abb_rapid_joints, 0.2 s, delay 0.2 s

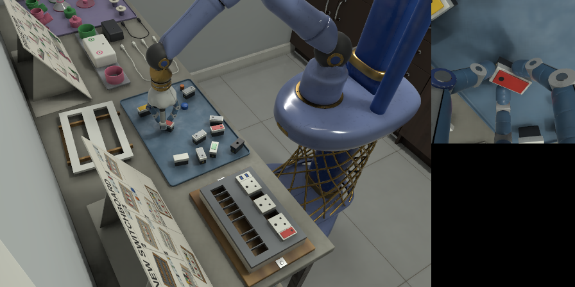R joints 33 46 22 88 -21 50 -128, 558 -164 38, 0 -1 -100, -58 82 -1, 23, tips 0 -19 147, 17 10 146, -18 10 147. Torso joints 523. Base. Camera 891 677 927, -36 -57 -74, -87 49 5
MoveAbsJ [33.1,46.1,22.2,88.3,-21.3,49.7,-128.3], vmax, fine, tool0;
g_MoveTo 23.3;
Set_thumb [0.0,-18.8,146.5];
Set_index [17.1,9.7,146.4];
Set_middle [-17.7,10.3,146.6];
Set_torso [523.3];
Set_base [0.0,0.0,0.0];

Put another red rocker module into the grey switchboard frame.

MoveAbsJ [33.1,45.7,22.3,88.1,-21.1,50.2,-128.4], vmax, fine, tool0;
g_MoveTo 7.1;
Set_thumb [0.0,-12.4,143.0];
Set_index [8.1,5.0,142.0];
Set_middle [-8.6,5.1,142.1];
